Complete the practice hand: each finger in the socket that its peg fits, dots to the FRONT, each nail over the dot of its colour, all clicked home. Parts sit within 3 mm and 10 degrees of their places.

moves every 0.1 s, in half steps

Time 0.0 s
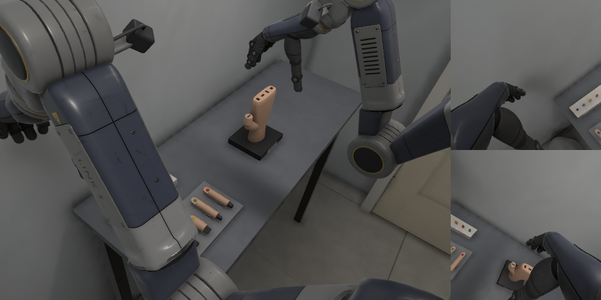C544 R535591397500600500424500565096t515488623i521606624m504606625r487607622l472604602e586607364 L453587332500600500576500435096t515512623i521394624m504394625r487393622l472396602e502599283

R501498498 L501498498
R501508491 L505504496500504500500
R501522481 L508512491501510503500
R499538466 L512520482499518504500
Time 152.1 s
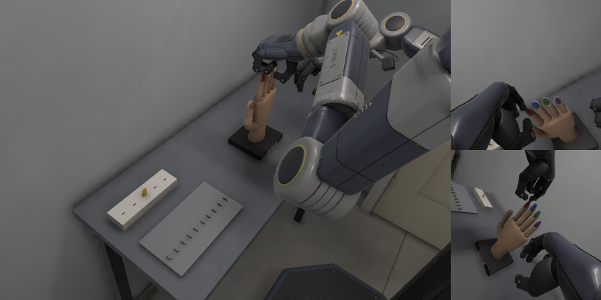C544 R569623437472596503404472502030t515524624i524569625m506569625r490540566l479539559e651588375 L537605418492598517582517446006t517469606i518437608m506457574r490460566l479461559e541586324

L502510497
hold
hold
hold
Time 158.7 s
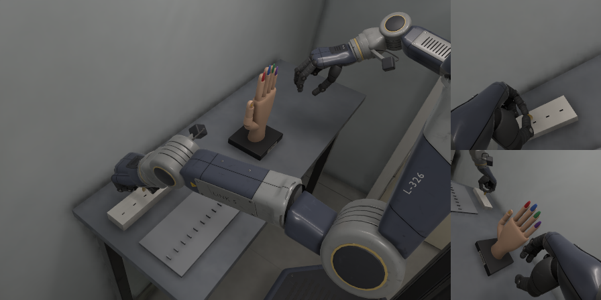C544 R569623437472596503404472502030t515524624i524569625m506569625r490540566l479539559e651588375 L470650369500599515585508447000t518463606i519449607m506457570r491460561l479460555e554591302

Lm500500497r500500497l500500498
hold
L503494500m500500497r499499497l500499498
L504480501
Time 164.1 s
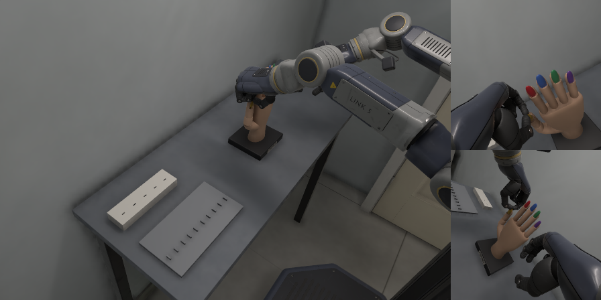C544 R569623437472596503404472502030t515524624i524569625m506569625r490540566l479539559e651588375 L529621414497597524581517443000t517462606i519449608m507455563r490457556l478458551e600586326

Lt500498499i500502499
Lt501500500i500501500
L501496498t500502500i500498500
Lt500503500i500497500
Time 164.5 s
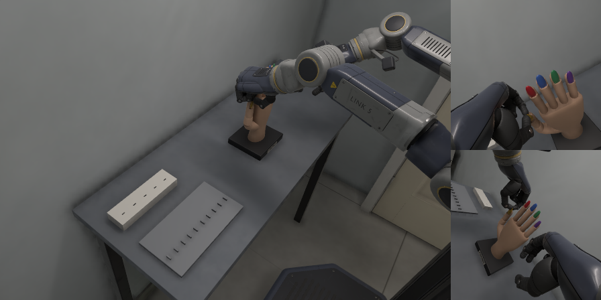C544 R569623437472596503404472502030t515524624i524569625m506569625r490540566l479539559e651588375 L529621414497597524581517444000t517463606i519448608m507455563r490457556l478458551e600586326

Lt500504500i500496500
L500498497t500507501i499490500m500501503r500501502l500501501
L501492498t500504500m500501507r500504504l501502505
L502486497t500501500i499494500m500502507r500501505l500501503
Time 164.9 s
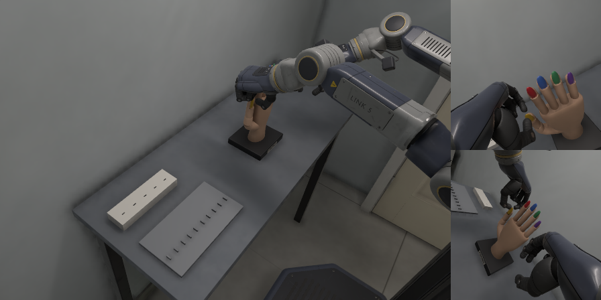C544 R569623437472596503404472502030t515524624i524569625m506569625r490540566l479539559e651588375 L529620414497597524581517444007t517469606i519439608m507456566r490459558l478459553e601586326

L506486495m500501507r500501503l501502505
L512490491r500499504l500501504
L514494488m500499503
L517498488r500499503l500500502
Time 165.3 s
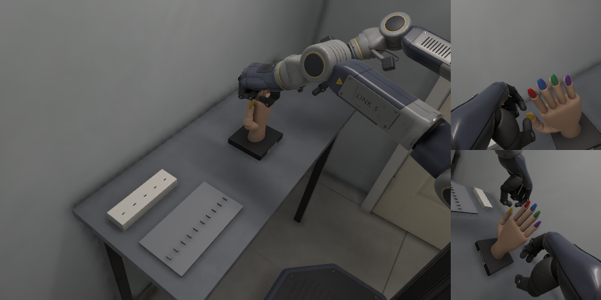C544 R569623437472596503404472502030t515524624i524569625m506569625r490540566l479539559e651588375 L531618413497597524581517444006t517468606i518437608m507457573r490459563l478461558e602586325

L513500490r500500502
L505500494
Lr500501501
Lr500501501
hold
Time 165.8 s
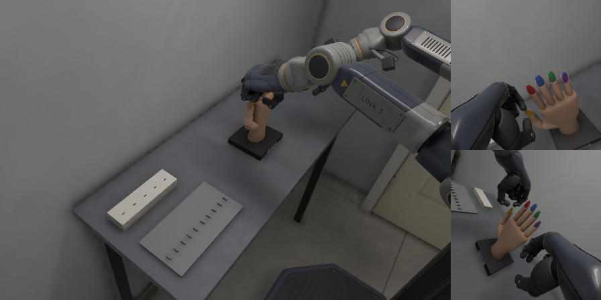C544 R569623437472596503404472502030t515524624i524569625m506569625r490540566l479539559e651588375 L532618412497597524581517444006t517468606i518437608m507456574r490460566l478461559e603586323

hold
L502498497
L502500497
L502500497
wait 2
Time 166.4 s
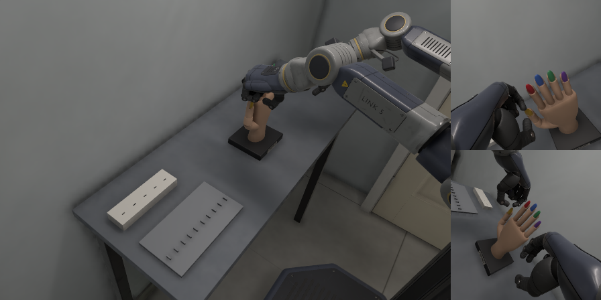C544 R569623437472596503404472502030t515524624i524569625m506569625r490540566l479539559e651588375 L533618412497597524581517443006t517468606i518437608m507456574r490460566l478461559e603586323

L501502498
L498504499501500498500
L498506499
L500508497
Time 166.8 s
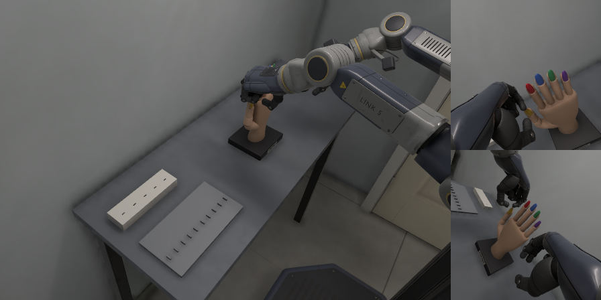C544 R569623437472596503404472502030t515524624i524569625m506569625r490540566l479539559e651588375 L532619412497597524581516444006t517468606i518437608m507456574r490460566l478461559e602586323

L501510498
L501510498
hold
hold
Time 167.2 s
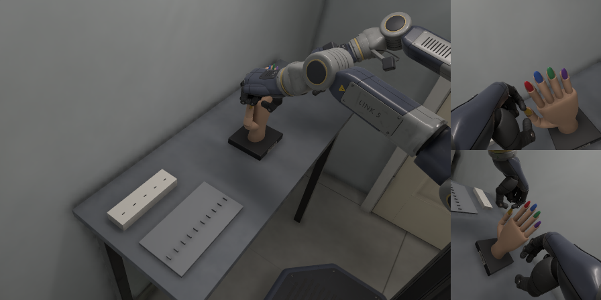C544 R569623437472596503404472502030t515524624i524569625m506569625r490540566l479539559e651588375 L532620412497597525581517444006t517468606i518438607m507456574r490460566l478461559e602586322

Li499499501
hold
L501496498i499499502
L501486498
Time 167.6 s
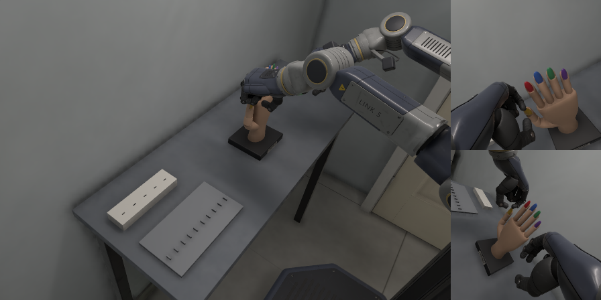C544 R569623437472596503404472502030t515524624i524569625m506569625r490540566l479539559e651588375 L532620412497597524581516444006t517468606i518437608m507456574r490460566l478461559e602586323

L505472494
L508462483e503500492
L508450463i500501499e503500480
L507440445e506500472
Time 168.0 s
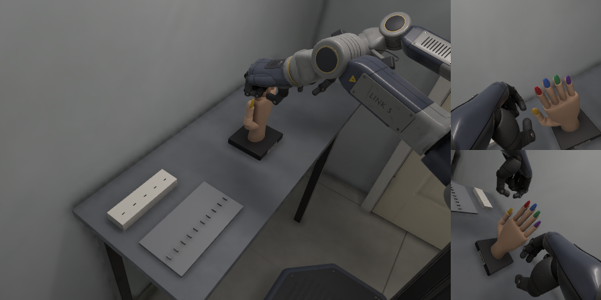C544 R569623437472596503404472502030t515524624i524569625m506569625r490540566l479539559e651588375 L533612408497597524581516444007t517468606i518437609m507456574r490460566l478461559e603586321

L508432433e513496470
L508430428
L508436433
L508444440e503498482
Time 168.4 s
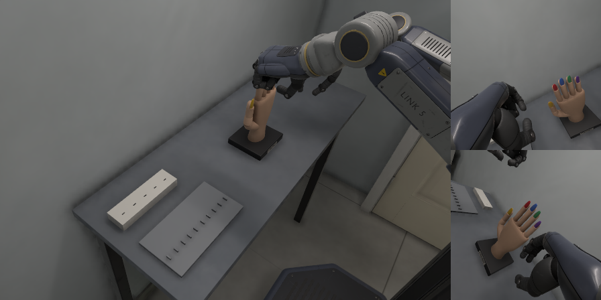C544 R569623437472596503404472502030t515524624i524569625m506569625r490540566l479539559e651588375 L535596392497597525581517444006t517468606i518437608m507456574r490460566l478461559e607584315

L507456455e495502486
L503470470
L501484483
hold
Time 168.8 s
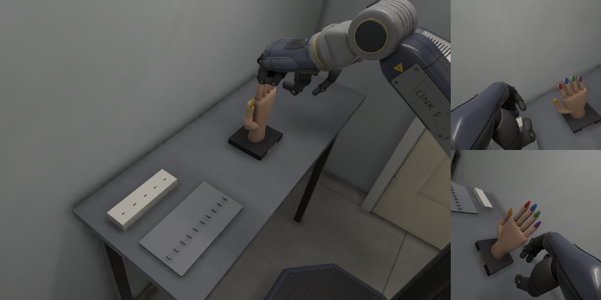C544 R569623437472596503404472502030t515524624i524569625m506569625r490540566l479539559e651588375 L536590387497597524581516444006t517468606i518437608m507456574r490460566l478461559e606585313

hold
hold
hold
hold
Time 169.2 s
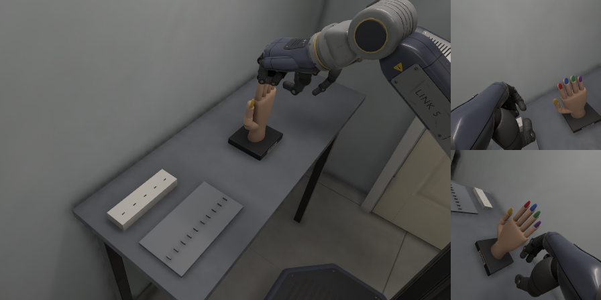C544 R569623437472596503404472502030t515524624i524569625m506569625r490540566l479539559e651588375 L536590387497597524581516444006t517468606i518437608m507456574r490460566l478461559e606585313

hold
hold
hold
hold
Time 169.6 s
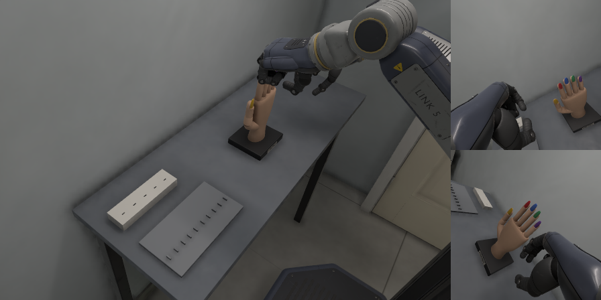C544 R569623437472596503404472502030t515524624i524569625m506569625r490540566l479539559e651588375 L536590387497597524581516444006t517468606i518437608m507456574r490460566l478461559e606585313

done
